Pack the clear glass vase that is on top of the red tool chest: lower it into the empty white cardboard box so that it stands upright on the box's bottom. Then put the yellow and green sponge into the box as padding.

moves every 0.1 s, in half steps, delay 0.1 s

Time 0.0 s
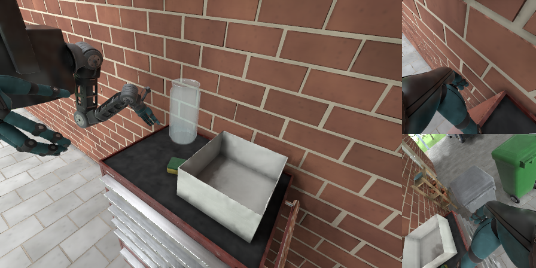C532 R439546329563554555534544417096t515488623i521606624m504606625r487607622e324557302 L450628474566575494540458419096t515512623i521394624m504394625r487393622e357632477

hold
R500494500 L500494500
R500482500e500482500 L500482500e500482500
R500464500e500464500 L500464500e500464500
R500450500e500450500 L500450500e502452500
R500446500e502450500 L500446500e506456497
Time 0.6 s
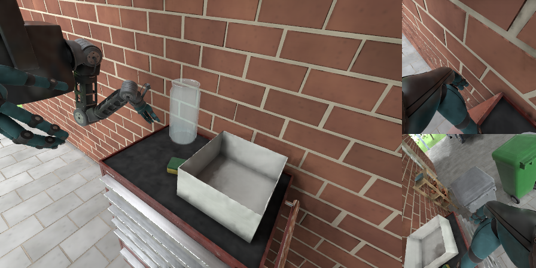C532 R439542329563554555534544417096t515488623i521606624m504606625r487607622e325553302 L449624474566575494540458419096t515512623i521394624m504394625r487393622e357629477

R500450500e502454500 L500450500e504456499
R500458500e500458500 L500458500e498456500
R500472500e496464500 L500472500e489456505
R500486500 L500486500
hold
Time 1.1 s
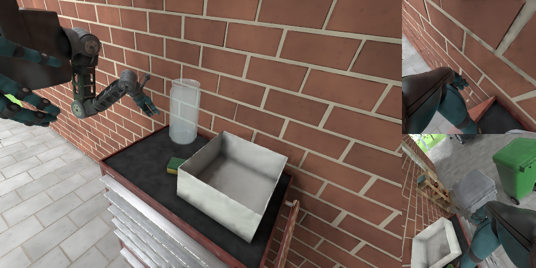C532 R439530329563554555534544417096t515488623i521606624m504606625r487607622e325542302 L450612474566575494540458419096t515512623i521394624m504394625r487393622e357618477

hold
R500498500
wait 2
Rt500498500i500503499m500501500
Rt500491496i500510495m500506497r500503499
Rt499484491i500515491m500515491r500509495
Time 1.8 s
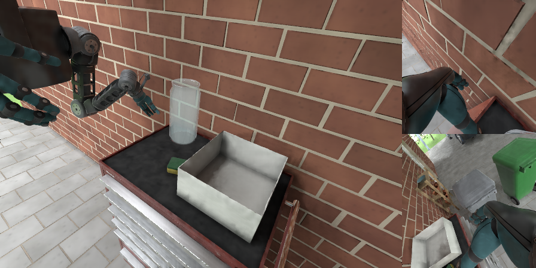C532 R439530329563554555534544417096t515487623i521606624m504606625r487607622e324542302 L449612474566575494540458419096t515512623i521394624m504394625r487393622e357617477

Rt501480487i500519487m500517489r500518488
Rt504483487i500518486m500517487r500520485
Rt501490491r500514489
Rt502496496i500505494m500507494r500508493
Rt497499498
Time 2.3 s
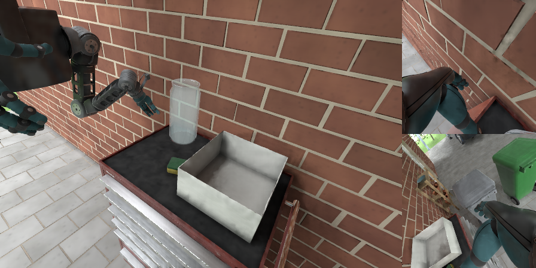C532 R439530329563554555534544417096t517464608i521628609m504627611r487628607e324541302 L449612474566575494540458419096t515512623i521394624m504394625r487393622e357617477

Rt498500499
R500500502504504502500 L498502500
R499502506507510505500 L496504500502500500500
R500504512515520508500 L492508497504502500500
R502506516521530513500 L490508497
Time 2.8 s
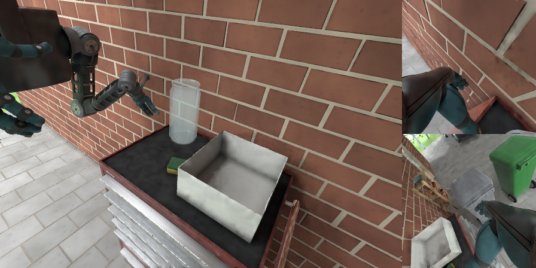C532 R439530329564554554531546417096t515464606i521630607m504631608r487631604e325541302 L449613474566575494540458418096t515512623i521394624m504394625r487393622e356617477

R501506520526536515500 L490508499504502502500
R501506522528538516500 L490510499504502502500e492498517
R501508524530540516500 L490512497506502501500e493498523
R501508526530540518500 L488512499506502501500e491498523
R503508527530540518500 L486512498e490496519
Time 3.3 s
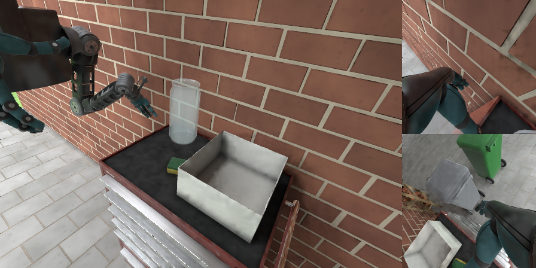C532 R439532334573552545500566425096t515464606i521630607m504631608r487631604e332539305 L447615473565576496539462416096t515512623i521394624m504394625r487393622e353616481

R503508525530538518500 L486512496504502502500e490496517
R503510525530538518500 L486512496506502503500e490496517
R503508525530540518500e527478513 L486514496506502503500e490496519
R503506527528540518500e517460510 L486514496506502501500e490496519
R503506527528540518500e515458510 L484514496506502503500e490496519
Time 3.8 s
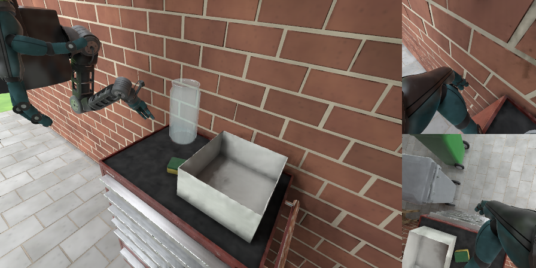C532 R440534340578553532466580450096t515464606i521630607m504631608r487631604e341536309 L443618472564577498538466414096t515512623i521394624m504394625r487393622e351615485

R503508527530540518500e515466512 L484514496506504503500e490496519
R502508529530538518500e517472512 L484514498506504503500e490496519
R503506527530538516500e518482514 L484516498506502503500e488496517
R503506527530540516500 L484516496506502503500e490496515
R505508527530540518500 L484514496506502501500e490494515
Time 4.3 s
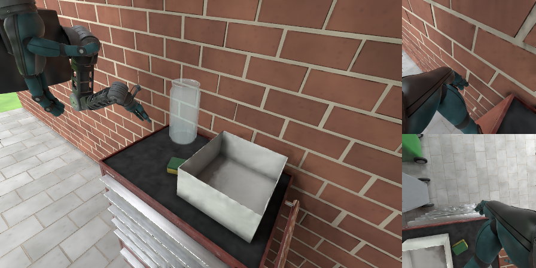C532 R440536346579559519443581487096t515464606i521630607m504631608r487631604e345528312 L439622472562578501537472411096t515512623i521394624m504394625r487393622e348614490

R504510529530540518500 L484514496508504501500e490496517
R505508527530538518500 L484514496508504503500e492496515
R505508527530538518500 L484516496506502503500e492496513
R505508527530540518500 L484516496506502503500e493494511
R504508529528540516500 L484516496506502503500e493494511
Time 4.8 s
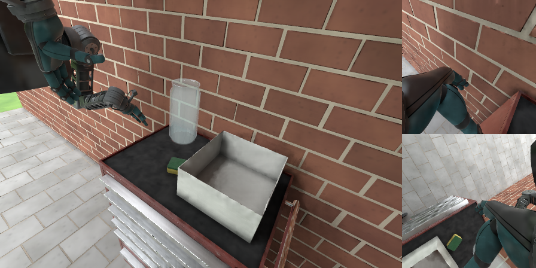C532 R441539353573568508434567533096t515464606i521630607m504631608r487631604e351529316 L435626471561579504535478409096t515512623i521394624m504394625r487393622e346613494

R505508527528540516500 L484514496506502503500e493494511
R505508527530538516500 L486514496506502501500e493496511
R505510527530540518500 L486514496506502501500
R506508529530540518500 L486514498506502503500
R506508529530540518500 L486512498504502502500
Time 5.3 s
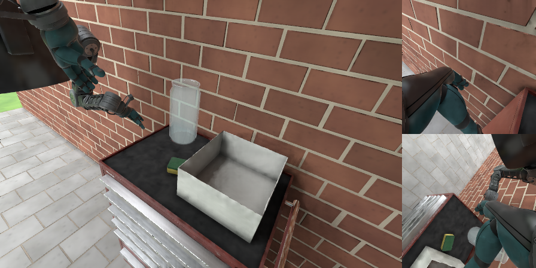C532 R442541359565576502442547566096t515464606i521630607m504631608r487631604e354532318 L432630470560579507534483407096t515512623i521394624m504394625r487393622e344612496

R507510527530540516500 L486512498504502502500
R504510529530538516500 L488512497506502501500
R504510529530538516500 L488512497506502501500
R505508527528538516500 L490510497504502500500
R505508525526536515500 L490510499504502502500
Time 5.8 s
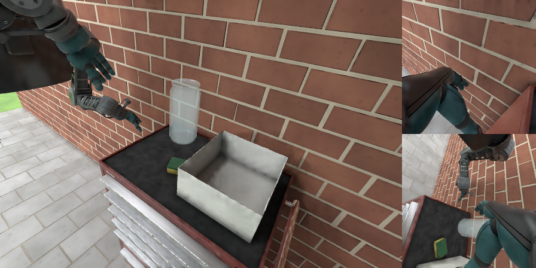C532 R443544367552585503468516593096t515464606i521630607m504631608r487631604e355537319 L428633469559580510532488406096t515512623i521394624m504394625r487393622e342611498

R503508521523530513500 L492508499
R504506515517522510500 L492508497504502502500
R503504508509512505500
hold
R500500502502502500500 L500500500
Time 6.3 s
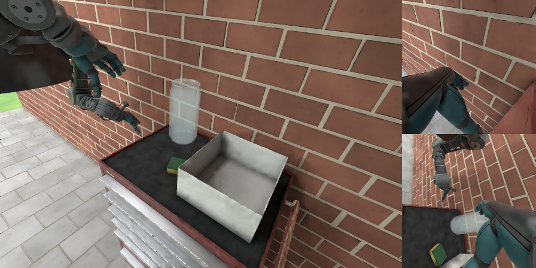C532 R444545371545589506487500599096t515464606i521630607m504631608r487631604e354541318 L426635469558581511531491405096t515512623i521394624m504394625r487393622e341610498

hold
R500500500500500500500
hold
Re511522511
Re518540520
Re521550527
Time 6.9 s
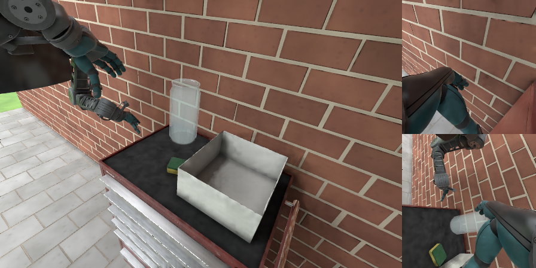C532 R444545371545589506487500599096t515464606i521630607m504631608r487631604e354542319 L426635469558581511531491405096t515512623i521394624m504394625r487393622e341610498

Re521546529
R498502498e521540529
Re512528520
hold
hold
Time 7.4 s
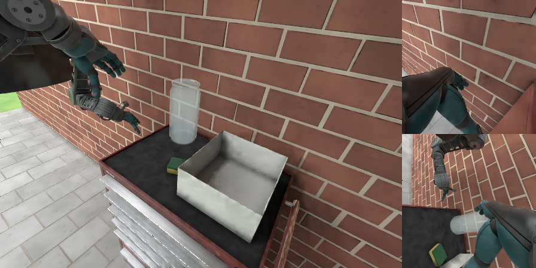C532 R443545371545589506487500599096t515464606i521630607m504631608r487631604e359553325 L426635469558581511531491405096t515512623i521394624m504394625r487393622e341610498

hold
B501500503
B504500512
L500500500 B508500525
B512500539
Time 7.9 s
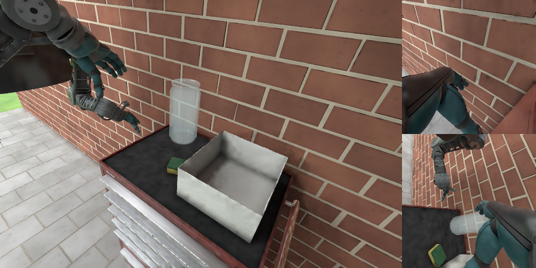C532 R445546373545589507485500599096t515464606i521630607m504631608r487631604e361553325 L426635470558581512533491406096t515512623i521394624m504394625r487393622e341610498

B516500551
B520499561
B523498569
B525496576
B527495581
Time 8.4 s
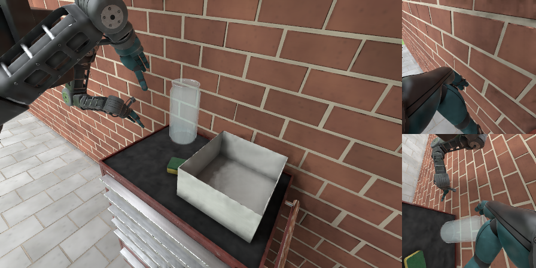C532 R461545390543589514468500595096t515464606i521630607m504631608r487631604e387553328 L425635482555581522548491413096t515512623i521394624m504394625r487393622e336610495

B528494584
B527492584
B525490581
B523490577
B521490571
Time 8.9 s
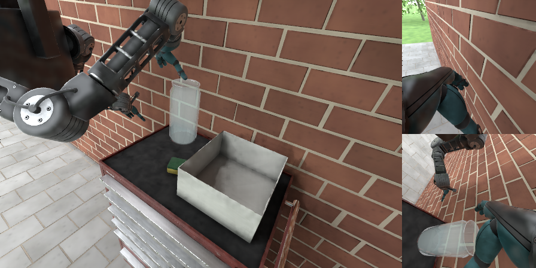C532 R480545422536589527440500580096t515464606i521630607m504631608r487631604e426553340 L418635499546581538573490432096t515512623i521394624m504394625r487393622e330610484

B518490563
B514491552
B510492541
B507494529
B504497515
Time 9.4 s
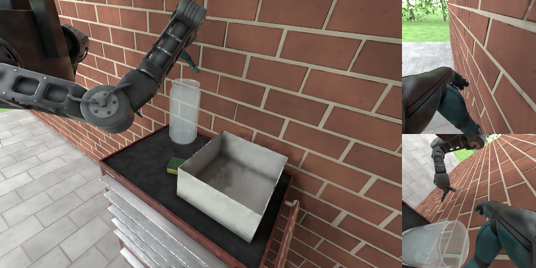C532 R485545442530589533426500567096t515464606i521630607m504631608r487631604e449553352 L409635506538581546584491447096t515512623i521394624m504394625r487393622e325610474

hold
hold
hold
hold
R502502502
